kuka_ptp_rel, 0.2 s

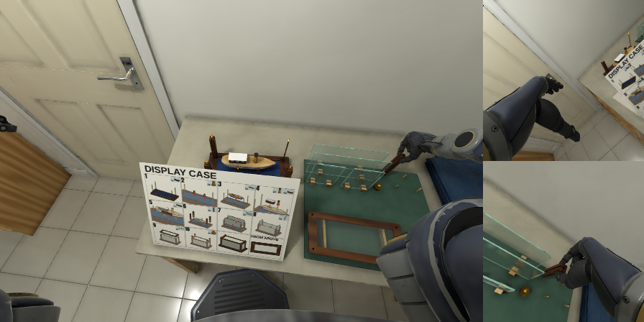R joints 86 92 -130 68 122 -18 -18, 429 -611 940, 0 0 -100, 95 -30 0, 6, tips 15 31 124, 16 59 126, 7 44 69, -10 40 61, -21 40 55. L joints 92 69 -43 101 100 -95 -25, 381 405 1232, 18 -11 -98, -85 49 -21, 96, tips 15 12 123, 21 -106 124, 4 -106 125, -13 -107 122, -28 -104 102. Torso joints 685. Base. Head -9 56. Camera 102 -11 1534, 54 -8 -83, -15 -99 0

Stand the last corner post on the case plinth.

R: PTP_REL {A1 0.46, A2 1.89, A3 0.65, A4 1.23, A5 0.09, A6 -1.02, A7 0.83}
R: GRIP(0.0)
R: SET_middle({middle_x 0.0, middle_y 0.1, middle_z -1.7})
R: SET_ring({ring_x 0.0, ring_y 0.0, ring_z -1.7})
R: SET_little({little_x -0.4, little_y -0.2, little_z -1.7})
